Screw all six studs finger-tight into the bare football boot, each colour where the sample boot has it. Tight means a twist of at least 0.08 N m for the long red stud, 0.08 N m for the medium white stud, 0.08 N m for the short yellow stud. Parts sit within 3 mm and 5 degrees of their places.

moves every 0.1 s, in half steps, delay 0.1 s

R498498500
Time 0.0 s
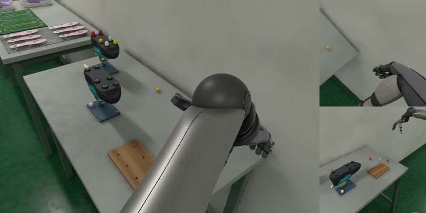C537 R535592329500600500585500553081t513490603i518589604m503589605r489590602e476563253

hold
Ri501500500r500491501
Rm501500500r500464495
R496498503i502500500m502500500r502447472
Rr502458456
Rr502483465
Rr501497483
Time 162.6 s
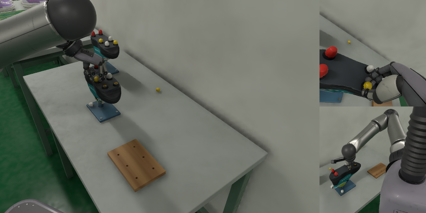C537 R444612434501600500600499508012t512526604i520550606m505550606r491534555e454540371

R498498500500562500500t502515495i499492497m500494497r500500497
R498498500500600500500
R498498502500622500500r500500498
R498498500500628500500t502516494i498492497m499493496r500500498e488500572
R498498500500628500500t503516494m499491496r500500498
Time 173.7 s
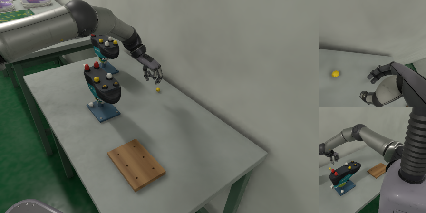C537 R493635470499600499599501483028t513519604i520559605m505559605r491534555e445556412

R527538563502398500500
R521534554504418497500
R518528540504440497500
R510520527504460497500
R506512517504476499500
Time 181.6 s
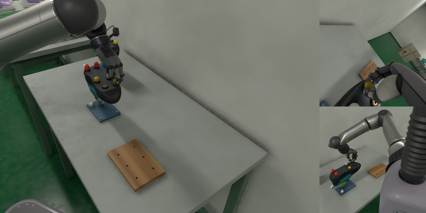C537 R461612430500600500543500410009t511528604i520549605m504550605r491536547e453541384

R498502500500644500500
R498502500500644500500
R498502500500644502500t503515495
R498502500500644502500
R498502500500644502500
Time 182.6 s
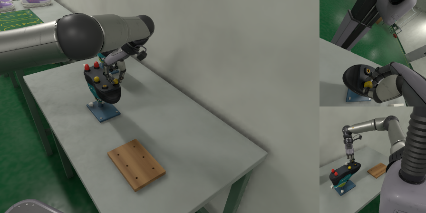C537 R462612431501600500405501531009t512529604i520550605m504550605r491536547e457554359

R497500505502614502500t501505498i499497499m500496499e476638398
R497498505502574502500t500499500i500500499m500499500
R496498503502502502500t500499500i500502500m500502500
R498500502500430500500t500498500i500503500m500503500
R498498502500382500500t500497500i500504500m500505500e525362608
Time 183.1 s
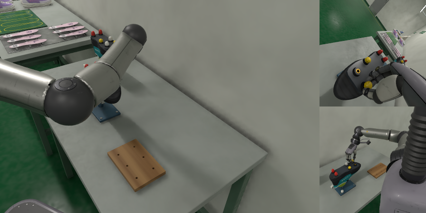C537 R462612431500600501427500568013t512526604i520552605m504551605r491536547e455566350

R501498504500362500500t500495500i500506500m500507500r500499503
R495498505500356502500m501506499r500499504
R495498505502356502500m501503500r500499504
R496498503500356502500r500499504
R498498500500356500500r500499504
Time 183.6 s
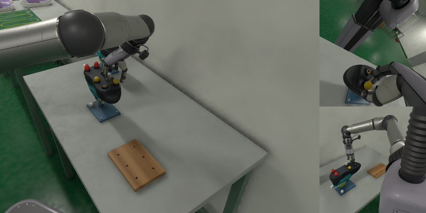C537 R461612431500600501405500470025t512521604i520558605m505559605r491535551e456547377

R498498500500356500500r500499504
R498498500500358500500
R498498500500358500500e481466527
R498498500500358500500
R498498498500358500500
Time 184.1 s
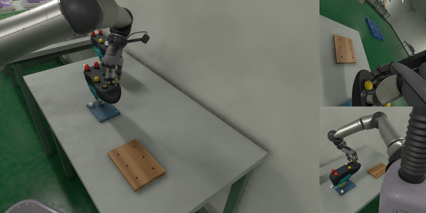C537 R461612431499600500497500400025t512521604i520558605m505559605r491534556e453540387

R498498498500358500500
R498498498500358500500
R498496500500356500500
R496498501500356500500
R498498500500358500500
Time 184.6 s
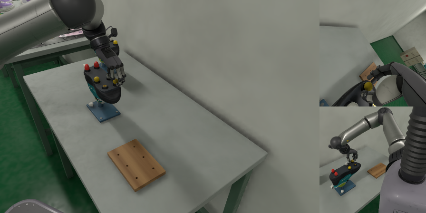C537 R461612430499600499588500453025t512521604i520558605m505559605r491534556e454538373

R496498501502382498500e514574383
R496498501502412498500
R496500503500438498500
R498500502500448498500
R497500505500452500500e492664445
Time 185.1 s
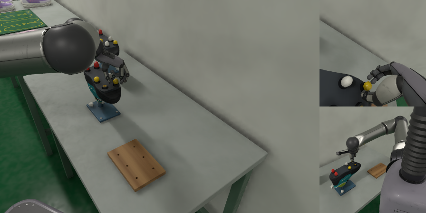C537 R462611430501600499598500520025t512521604i520558605m505559605r491534556e456557352

R495500505500450500500
R498502500498432500500e465626452
R498500498498406500500e455586437
R501498496500406498500t500504500i500496500m500495500e458552441
R503496495501432496500
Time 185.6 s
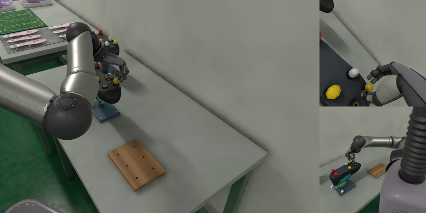C537 R461612430499600499576501565025t512521604i520558605m505558605r491534556e449584341

R500498500502462498500t500504500i500496500m500495500
Rt500504500i500496500m500495500
R498500502i500496500m500495500
Rt500499500i500496500m500495500
Ri500496500m500500499
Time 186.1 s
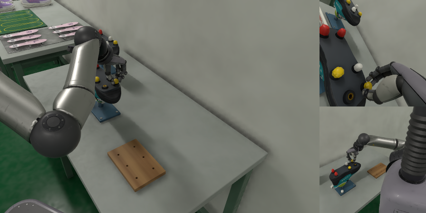C537 R462612430501600500558500581014t512525605i520551605m505551606r491534556e447586338

Ri500496500m500501499
R496500501500526500500
R496500501498570500500t501507499i499498499m500496499r500500499
R496500501498610500500t501509498i499497499m500494499r500500497
R500498502500630498500t501509497i499496498m500493498
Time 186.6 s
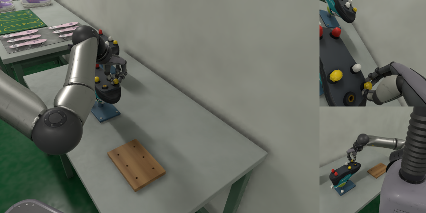C537 R462612430500600499576501564011t512526604i520549605m505551605r491534555e451578343

R500498500500638498500t502510497i498495498m499492497r500500498e542316619
R500498500500640498500t502512497i498494498r500500498
R498498500500642498500t502514496m499492497r500500498
R498498500500644498500t501516495i499493498r500500498
R498498500500644498500i499493497m500492496r500500498e481440612
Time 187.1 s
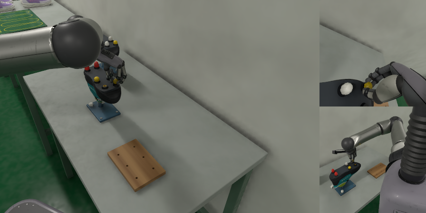C537 R461612430499600499593500464010t513527604i520548605m504549605r491534551e456545371

R496498501500644500500r500501498e473448599
R496498501500644498500r500501498
R496498501500644498500
R496498501500642500500
R496498501502642500500t502514495m500490496r500501499
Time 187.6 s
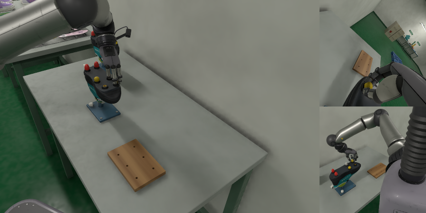C537 R461612430500600499508499400009t512528604i520548605m505550605r491535548e453540387

R496498501502642500500
R496498501500642500500
R496498503500642500500
R496498503500642500500
R498498502500644500500
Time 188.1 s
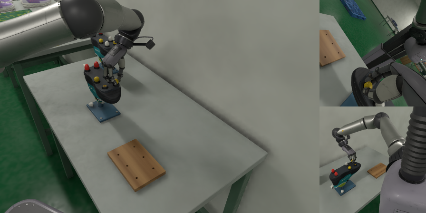C537 R461612431500600500409500458009t512528604i521549605m505551606r491536548e456545378

R498498502502644500500
R498498502502642500500
R496498503502640500500
R497500505502626502500t501509497i499495498m500493496e482652379
R497500506502590502500t501502500i500499500m500498499
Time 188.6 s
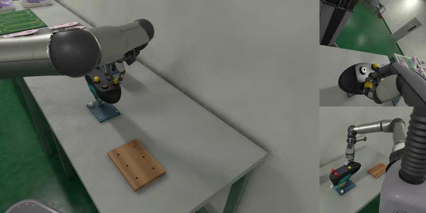C537 R461612431500600500420500560010t511527604i520548605m505550605r491536548e456564350

R500500502502538500500t501500500i500502501m500502501
R498500502500462498500t500498500i500503500m500503501
R500500502500402498500t500497500i500504500m500504500
R502500502500368498500t500496500i500506500m500507500r500500501
R499498504500360500500i500506500m500507499r500499504e509400640
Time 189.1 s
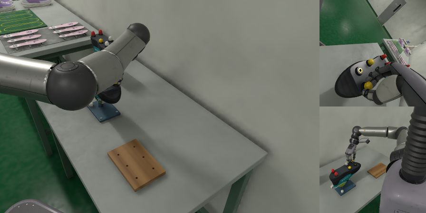C537 R462612431500600500411500545017t512524604i521553605m505554606r491536548e457555358

R495498505500356502500t501497500i499504500m500504499r500498505
R494498503500356502500m500501499r500498505
R496498501500356500500m500499500r500499504
R496498501500356500500
R498498500500358500500
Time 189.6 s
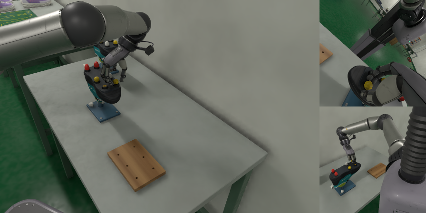C537 R461612431500600501427500431025t513521604i520558605m505559605r491534555e455545383

R498498500500358500500r500500501
R498498500500358500500e482462519
R498498500500356500500
R498496498500356500500
R498498498500358500500
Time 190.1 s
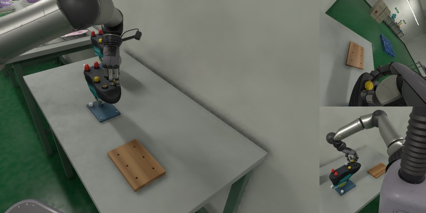C537 R461612431499600500519500402025t513521604i520558605m505558605r491534555e452538385

R498498498500358500500
R498498500500358498500
R498498500500358498500e517538389
R498498500500368498500
R496498501500398500500
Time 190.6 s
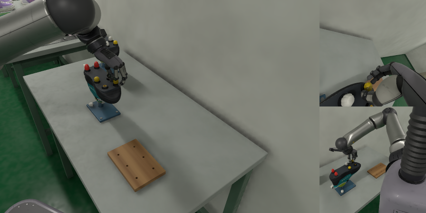C537 R462612430500600499596500473025t513521604i520558605m505558605r491534556e455543365

R496498501500428500500
R496500503500446498500
R497500505500452498500
R497500505500454500500e488678453
R496500503500450500500
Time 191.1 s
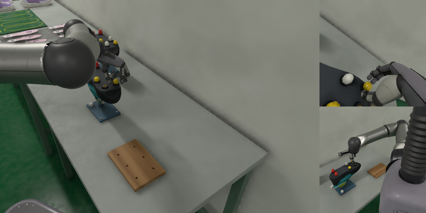C537 R462612430500600500596500527025t513521604i520558605m505558605r491534556e455568349

R498502498500426500500e457628449
R499502496500400498500t500502500i500498500m500498500e449584440
R501498496500410498500t500504500i500495500m500495500
R504496497502440498500m500495500
R500498500500470498500t500504500i500495500m500495500
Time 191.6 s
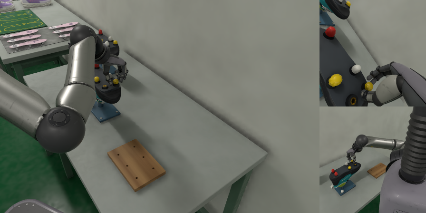C537 R462612430500600500565500576019t513523604i520554605m505555605r491534556e447588339

R498500502t500503500i500495500m500495500
Rt500501500i500495500m500495500
R498500502500500500500t500498500i500498500m500495500
Rt500502499i499498499m500499499
R498500500500504500500t501510497i499496498m500497498r500500499
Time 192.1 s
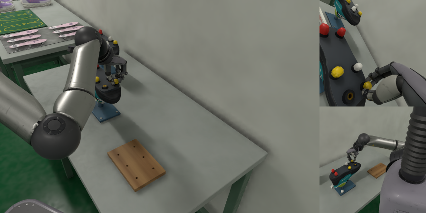C537 R462612430501600500558500581013t513524604i520550606m505549606r491534556e446588339

R496500501500538500500t501516496i499493498m500495497r500500497
R496500501498582502500t501515496i499493498
R496498503500614500500m499494497r500500498
R498498502500624498500t503514495i498492497m499492496r500500498
R500498500500626498500t505514495m499491496r500500498e536296616
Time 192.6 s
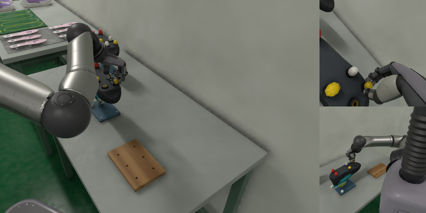C537 R461612430500600499596501526010t510527604i520549605m505550605r491534552e455569348

R502498498500632498500m500491496r500500498
R500498500500640498500r500500498
R500498502500644498500t503515495m500494497r500501498
R498498502500644500500
R498498500500642500500e482472591
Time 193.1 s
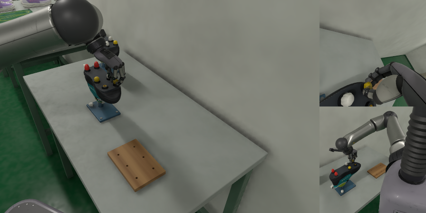C537 R461612430499600499568500427010t511527604i520548605m505549605r491535549e455542377

R498498500500642500500m500493497r500501498
R498498500500644498500
R498498502500644500500
R498498502502644500500
R498498500502642500500
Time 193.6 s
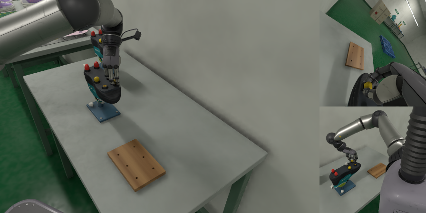C537 R461612431499600500465500406010t511528604i520549605m505550605r491535547e453542387

R498498500500642500500
R498500502500644500500
R498500502500644500500
R500498500500644500500
R500498500500644500500
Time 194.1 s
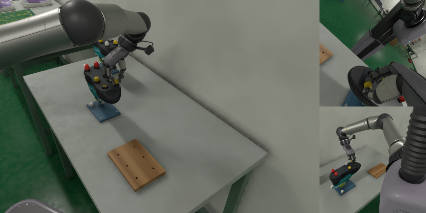C537 R461612431500600500400500490010t512528604i520549605m505551605r491535547e457547374

R500500500500644498500t505514495i498491497m499490496r500501500
R498500500500642500500
R496500503502626500500t503508498i499494498m500494498e480650380
R496498503504588501500t500501500i500499500m501498499r500499500
R498498500502532500500t499500500i500502500m501503500
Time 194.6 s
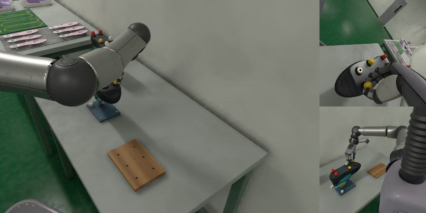C537 R462612431499600501429499570011t512527604i521550606m505550605r491536547e454570347

R496498501500456498500t500498500i500503500m500504500
R498500500500398498500t500497500i500504500m500504500e524374588
R500498502500368498500t501495500i500507500m500506500r500500501
R499498504500360500500m500505500r500499504
R495498505500356502500r500498505
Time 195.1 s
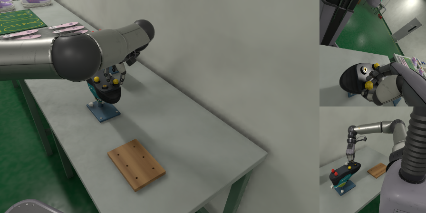C537 R462612431501600500400501501024t512522604i521557606m505558605r491534550e457551365

R494498503500356502500i499501500m500501500r500499505
R496498503500356502500r500500504
R498498500500356500500r500500503
R498498500500356500500
R498498500500358500500
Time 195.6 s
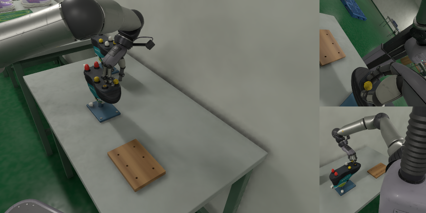C537 R461612431499600500446500416025t512521604i520558606m505559605r491534555e454544385

R498498500500358500500e485466512
R498498498500358500500
R498498498500358500500
R498498498500358500500
R498498500500358500500
